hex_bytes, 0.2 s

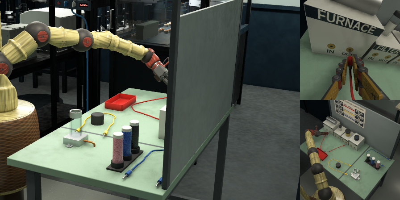R 186 654 2217, 65 58 -50, -36 -35 -87, 13. Camera 720, 1 30 95, 100 -4 0

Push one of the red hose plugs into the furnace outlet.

8287FF82F800800800FFF
